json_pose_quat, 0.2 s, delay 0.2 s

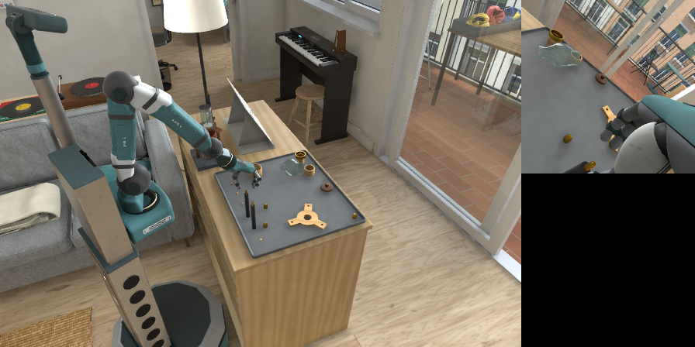R 419 -174 178, 0 0 -100, 88 -47 0, 42, tips 15 18 124, 21 75 125, 4 75 125. Base. Camera -251 -1056 1094, 51 60 -62, 74 -67 -4
{"arm": {"position": [0.419, -0.174, 0.178], "rotation": [0.000, -0.859, -0.512, -0.002], "gripper": 0.042, "thumb": [0.015, 0.018, 0.124], "index": [0.021, 0.075, 0.125], "middle": [0.004, 0.075, 0.125]}, "base": [0.000, 0.000, 0.000]}

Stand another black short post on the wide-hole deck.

{"arm": {"position": [0.418, -0.177, 0.125], "rotation": [0.000, -0.859, -0.512, -0.001]}}
